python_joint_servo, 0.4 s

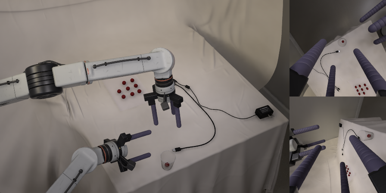R joints 80 -4 97 73 15 36 85, 716 368 227, 62 75 -24, 51 -62 -60, 87. L joints 122 3 -50 47 85 -98 108, 786 458 276, 24 -17 -96, -88 -45 -15, 85. Torso joints 608. Camera 939 -553 1390, -17 69 -70, 96 28 4
right.servo_j([1.400, -0.066, 1.691, 1.272, 0.262, 0.627, 1.484])
right.gripper.move(0.087)
left.servo_j([2.134, 0.048, -0.868, 0.813, 1.489, -1.710, 1.889])
left.gripper.move(0.085)
torso.move(0.608)

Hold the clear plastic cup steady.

right.servo_j([1.410, -0.064, 1.690, 1.275, 0.271, 0.630, 1.483])
left.servo_j([2.138, 0.053, -0.866, 0.799, 1.487, -1.723, 1.903])
torso.move(0.566)
